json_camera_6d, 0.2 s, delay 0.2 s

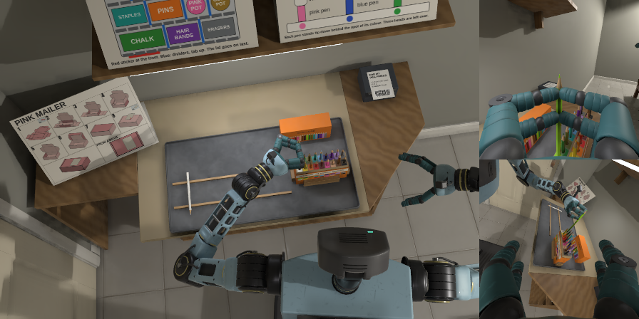R 471 57 1459, -82 2 57, -10 -99 -11, 112, tips 19 -66 131, 19 66 131, -19 66 131, -19 -66 131. L 190 -50 1606, 78 -61 16, 62 70 -36, 0, tips 19 7 108, 19 -7 108, -19 -7 108, -19 7 108. Base. Camera 1729, -10 -38 -92
{"right": {"position": [0.471, 0.057, 1.459], "rotation": [-0.561, 0.143, -0.815, -0.096, -0.990, -0.108], "gripper": 0.112, "thumb": [0.019, -0.066, 0.131], "index": [0.019, 0.066, 0.131], "middle": [-0.019, 0.066, 0.131], "ring": [-0.019, -0.066, 0.131]}, "left": {"position": [0.190, -0.050, 1.606], "rotation": [-0.103, -0.378, -0.920, 0.618, 0.701, -0.357], "gripper": 0.000, "thumb": [0.019, 0.007, 0.108], "index": [0.019, -0.007, 0.108], "middle": [-0.019, -0.007, 0.108], "ring": [-0.019, 0.007, 0.108]}, "base": [0.000, 0.000, 0.000]}

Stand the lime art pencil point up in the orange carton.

{"right": {"position": [0.471, 0.057, 1.459], "rotation": [-0.562, 0.143, -0.815, -0.096, -0.990, -0.107], "gripper": 0.112, "thumb": [0.019, -0.066, 0.131], "index": [0.019, 0.066, 0.131], "middle": [-0.019, 0.066, 0.131], "ring": [-0.019, -0.066, 0.131]}, "left": {"position": [0.192, -0.046, 1.619], "rotation": [-0.104, -0.378, -0.920, 0.618, 0.701, -0.357], "gripper": 0.000, "thumb": [0.019, 0.003, 0.105], "index": [0.019, 0.001, 0.102], "middle": [-0.019, 0.001, 0.101], "ring": [-0.019, -0.001, 0.102]}, "base": [0.000, 0.000, 0.000]}
